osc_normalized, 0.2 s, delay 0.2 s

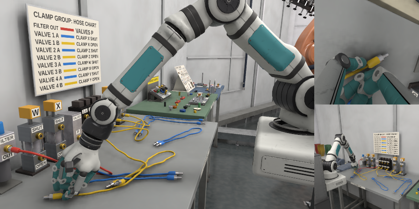R 626 380 17, 37 29 -89, 80 -58 15, 22, tips 0 -14 145, -20 7 93, 16 21 146, -9 13 146, 12 4 124. Base. Camera 159 806 393, 40 -89 -22, -91 -41 1

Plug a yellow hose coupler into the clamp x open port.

[0.000, 0.002, 0.001, 0.000, 0.000, 0.000, 1.00, 0.000, -0.006, 0.003, 0.000, 0.000, 0.000, 0.000, 0.000, 0.000, 0.008, -0.025, -0.005, 0.000, 0.000, 0.000, 0.000, 0.000, 0.000]
